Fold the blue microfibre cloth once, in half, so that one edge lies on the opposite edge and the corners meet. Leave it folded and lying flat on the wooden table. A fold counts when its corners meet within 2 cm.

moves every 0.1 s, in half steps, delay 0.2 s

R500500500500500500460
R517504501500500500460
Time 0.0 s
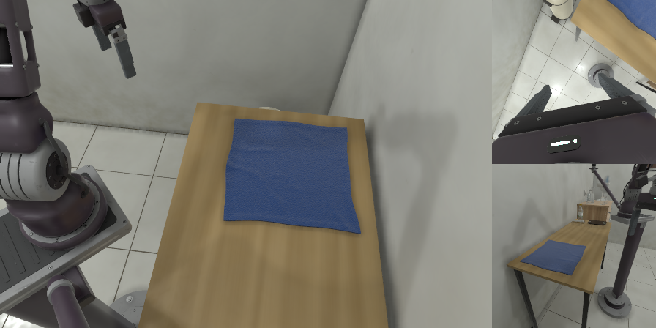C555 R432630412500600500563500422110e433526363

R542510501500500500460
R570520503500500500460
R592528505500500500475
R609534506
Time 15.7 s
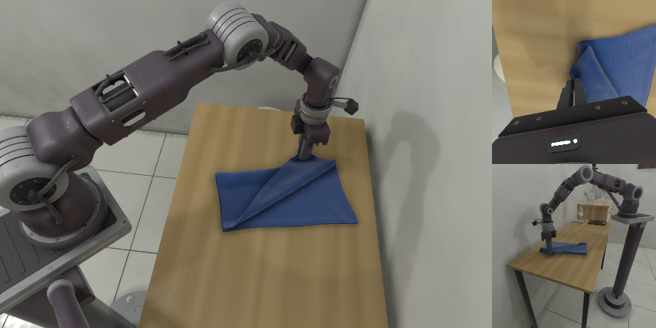C555 R545678383503600500523499403006e500572360

R529438426486460481500
R536452415481460481500
R545476410479460481500
R548496412479460481500
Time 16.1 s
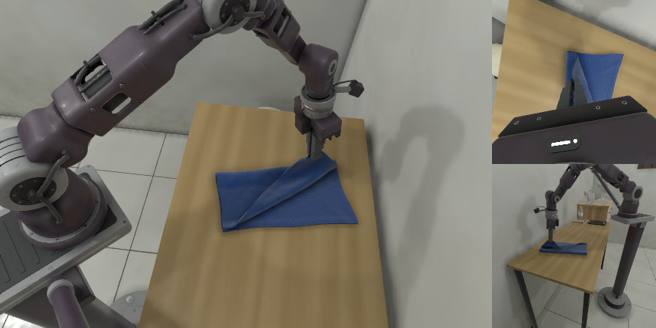C555 R549663371517598495546488412006e495556355

R541512424482466483500
R533520444485474486500
R520516469489486493500
R508506491495494497500
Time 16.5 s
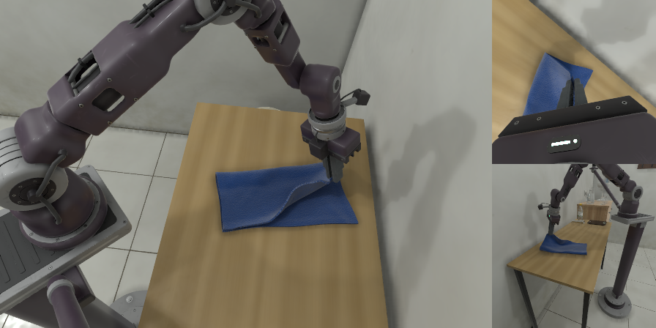C555 R558661354532594489565470431006e494552353

hold
hold
R500502500
hold
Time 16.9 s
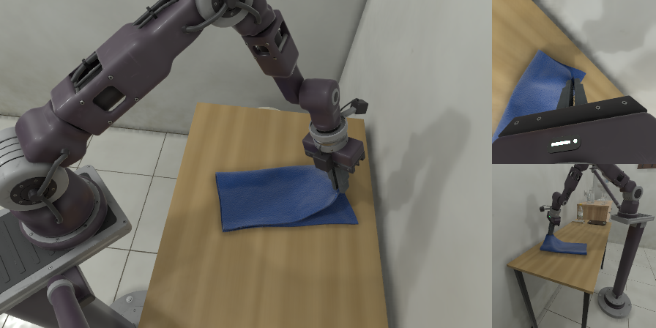C555 R561663350535593487569465437006e495554355

R506508492
R514518479
R523532468499500498500
R527542464
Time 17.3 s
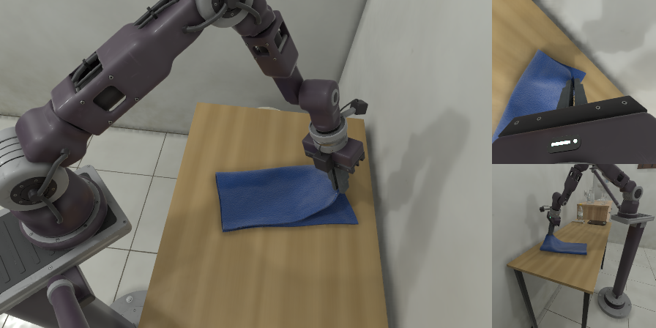C555 R561663349535593487569465437006e495555355

R527548466
R523548474
R519542481499500498500
R513532488
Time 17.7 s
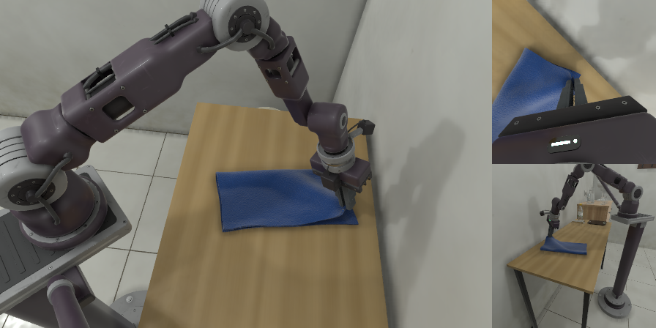C555 R566672342536592487569464437006e501563352

R508522491
hold
hold
hold
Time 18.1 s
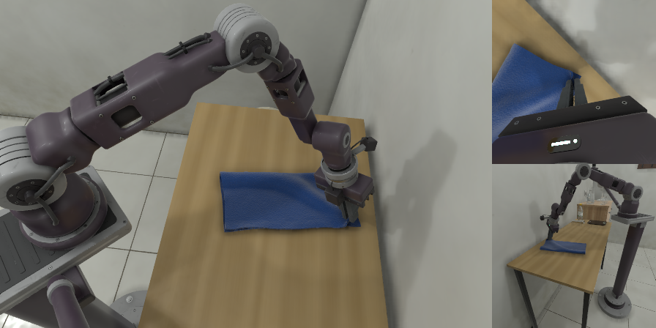C555 R569679339536592486569464437006e504570351

R501500502500500500521
hold
R500500500
hold
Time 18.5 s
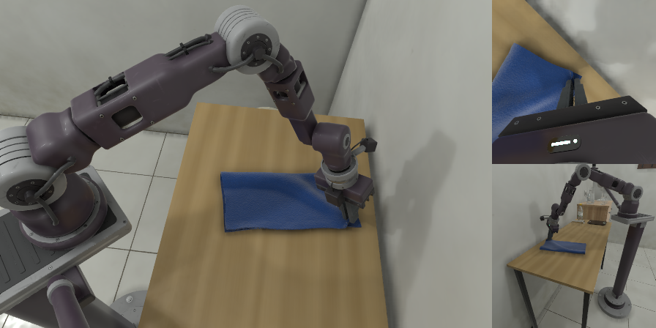C555 R569679339536592487569464437006e504570351

hold
hold
R508498493
R521498481
R533500471
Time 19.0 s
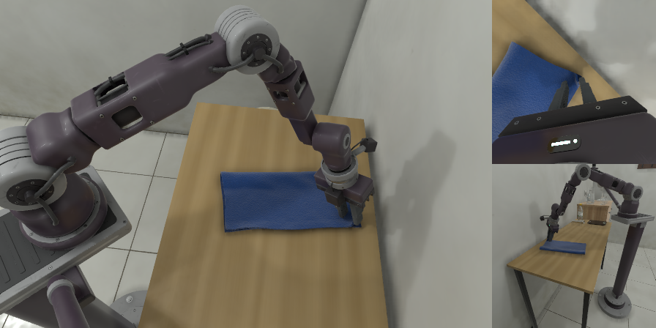C555 R569679339536592486569464437027e504570351

R537502465
R531504471
R516506484
R507508496
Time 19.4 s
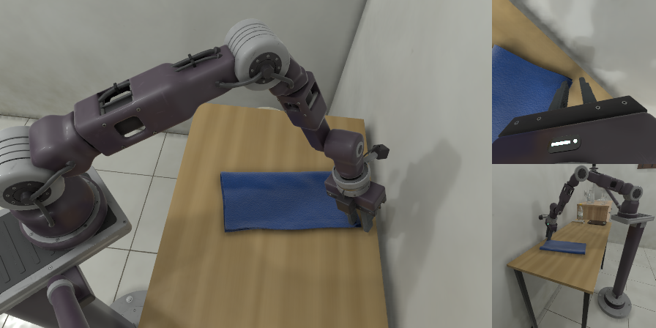C555 R575679334536592486569464437027e508571344

R502508499
R500508500
R500504500
R500492500
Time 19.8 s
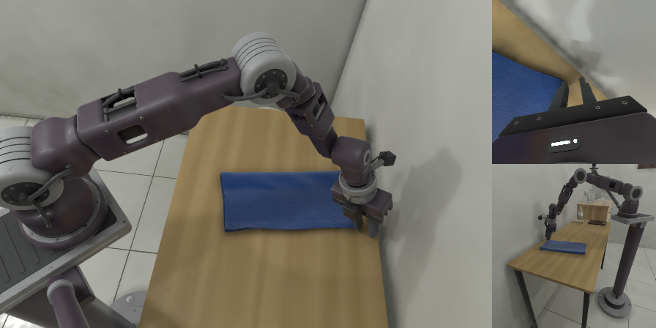C555 R578681332536592486569464437027e510574342

R500474500
R496454501
R494436500
R485428500e480434483
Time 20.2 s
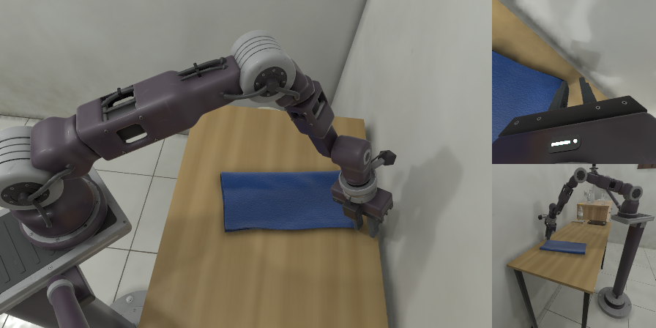C555 R578679332536592487569464437027e509572341

R477422499
R466422500
R458422500
R452434500
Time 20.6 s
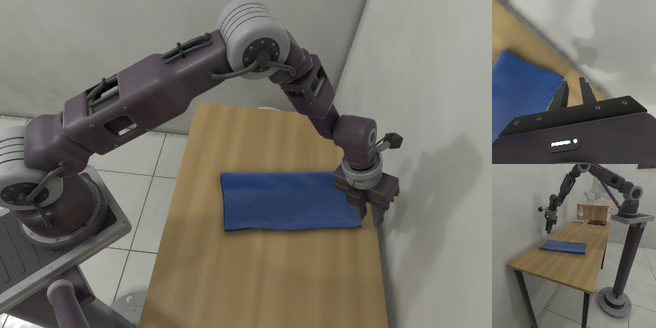C555 R575666332537592487568463437027e505559339

R450446501
R454462502
R463474501
R477486501
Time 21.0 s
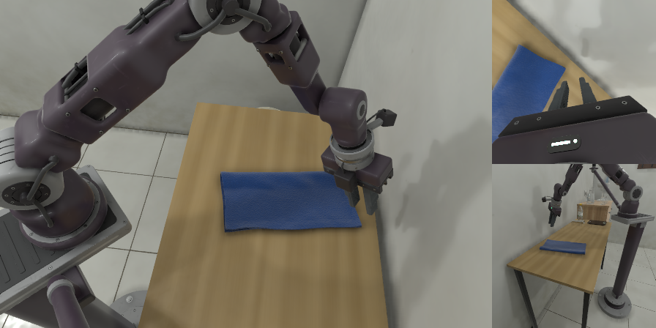C555 R565650332537592487568463437027e495544339

R489494499
hold
hold
hold
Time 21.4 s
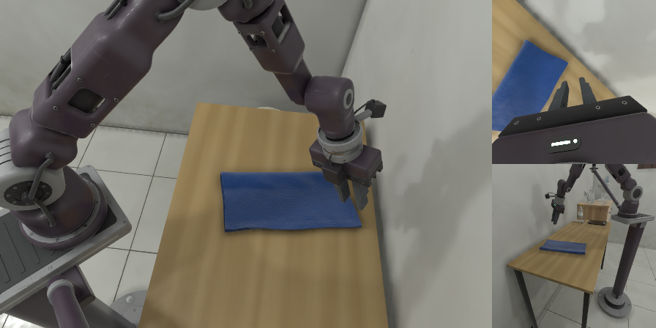C555 R560646332537592487568463437027e491540340

hold
hold
hold
hold
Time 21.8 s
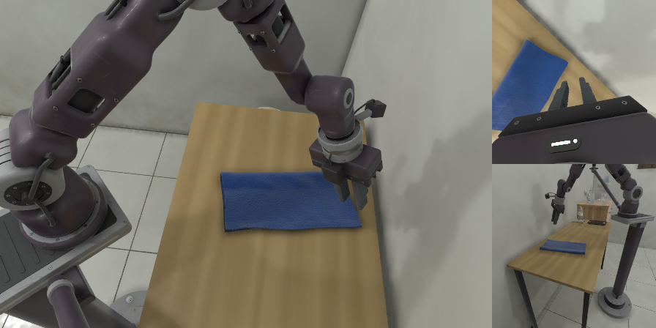C555 R560646332536592486569464437027e491540340

hold
hold
hold
hold
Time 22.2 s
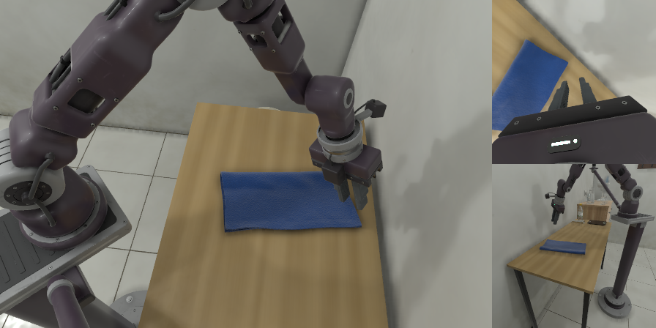C555 R560646332536592486569464437027e491540340

done
